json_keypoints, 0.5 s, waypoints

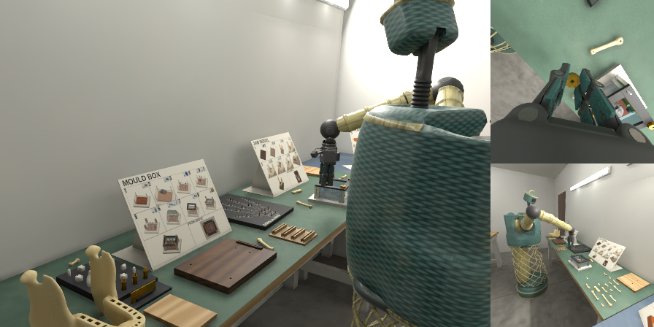R 661 -380 1004, -1 0 -100, 85 -53 -1, 20. Base. Camera -543 1039 1487, 76 -61 -22, -61 -79 4
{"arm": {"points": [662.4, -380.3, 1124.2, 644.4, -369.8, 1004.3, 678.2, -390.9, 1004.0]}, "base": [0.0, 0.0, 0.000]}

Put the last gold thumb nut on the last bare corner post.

{"arm": {"points": [743.3, -443.2, 1122.8, 732.8, -441.7, 1002.8, 752.9, -445.0, 1002.8]}, "base": [-0.1, 0.0, 0.000]}
